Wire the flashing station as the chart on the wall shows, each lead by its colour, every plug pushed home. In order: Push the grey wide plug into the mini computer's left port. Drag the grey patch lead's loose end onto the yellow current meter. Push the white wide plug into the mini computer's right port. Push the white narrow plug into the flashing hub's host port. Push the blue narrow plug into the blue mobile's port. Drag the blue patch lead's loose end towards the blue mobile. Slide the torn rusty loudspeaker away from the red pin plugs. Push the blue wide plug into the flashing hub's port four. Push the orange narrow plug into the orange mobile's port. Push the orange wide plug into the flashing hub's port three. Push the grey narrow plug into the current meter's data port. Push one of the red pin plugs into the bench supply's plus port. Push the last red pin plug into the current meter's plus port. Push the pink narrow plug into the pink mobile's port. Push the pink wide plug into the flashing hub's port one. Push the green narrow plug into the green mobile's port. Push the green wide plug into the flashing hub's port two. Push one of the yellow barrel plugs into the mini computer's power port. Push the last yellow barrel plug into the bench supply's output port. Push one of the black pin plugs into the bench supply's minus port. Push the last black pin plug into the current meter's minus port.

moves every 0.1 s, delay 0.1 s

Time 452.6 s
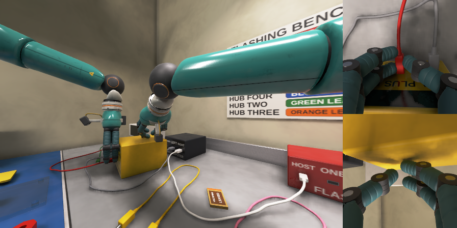C500 R481518354472557577406500466003t500489646i512509647m488510647e560486269 L452536342502600491456509589005t500511645i512490646m488490646e389456310 E536500

L507501505
L508501505
Ri500507503
Ri500508503
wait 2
L505500504
L503500502
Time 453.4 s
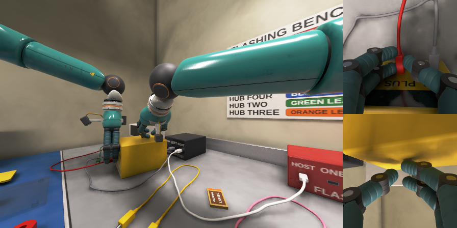C500 R481518354472557577406500466003t500489646i512510646m488510647e560486269 L452536342502600491456509589005t500511645i512489646m488490646e390456310 E536500

L501500501
L499500500
L499501500
hold
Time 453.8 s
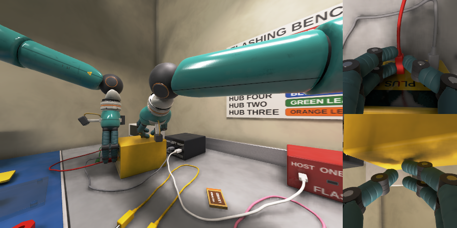C500 R480518354472557577406500466004t500489646i512511647m488510647e560485269 L451536341503600492456508589004t500511645i512490646m488490646e388456309 E536500

Lt500492497i500506498m500507498
hold
hold
hold
